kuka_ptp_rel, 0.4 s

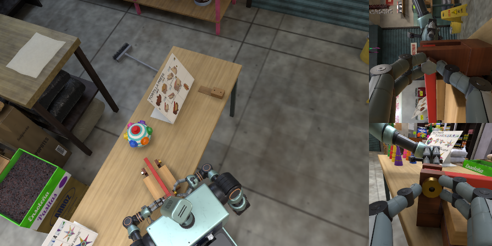R joints -15 8 86 99 -88 -29, 316 -54 104, 5 100 0, 98 -5 18, 24, tips 0 -21 145, 12 20 146, -12 21 146. L joints -10 7 82 95 -94 -114, 322 49 102, -5 -100 0, 9 0 -100, 14, tips 0 16 145, 12 -14 146, -12 -16 145. Torso joints 800. Base. Camera -167 3 1845, 43 -19 -88, -59 -80 -11

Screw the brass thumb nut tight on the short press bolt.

R: PTP_REL {A1 0.31, A2 -0.24, A3 -0.69, A4 0.06, A5 -0.24, A6 -48.09}
R: GRIP(25.8)
L: PTP_REL {A1 -0.46, A2 0.08, A3 0.31, A4 0.44, A5 0.30, A6 46.63}
L: GRIP(0.3)
